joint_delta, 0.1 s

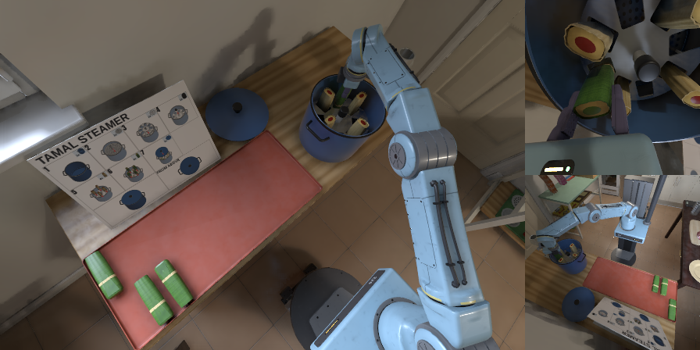R joints 29 66 -7 35 -26 94 -98, 666 -377 1009, -4 -8 -100, -61 79 -4, 42. Torso joints 579. Base. Camera 457 237 1655, 23 -30 -93, -65 -76 8

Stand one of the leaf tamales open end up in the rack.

R500505500497500499501490 B500500500
